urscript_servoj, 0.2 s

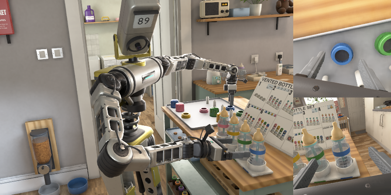R joints 49 47 -86 112 -43 -28 -79, 488 -35 118, 75 65 -13, 66 -75 3, 110. L joints 59 84 -76 50 -82 75 -16, 315 692 58, 0 0 -100, 31 -95 0, 72. Torso joints 487. Base. Camera 647 -977 598, -47 83 -28, 88 48 -6
servoj([0.8594, 0.8118, -1.4973, 1.9632, -0.7581, -0.4876, -1.3847]) # right
rq_move(0) # right
servoj([1.0296, 1.4581, -1.3209, 0.8769, -1.4343, 1.3146, -0.2864]) # left
rq_move(88) # left
set_torso([0.487])
set_base([0.000, 0.000, 0.0000])

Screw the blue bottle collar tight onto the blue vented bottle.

servoj([0.8790, 0.7906, -1.5384, 1.9670, -0.7356, -0.5339, -1.3786]) # right
set_base([0.000, 0.000, -0.0003])
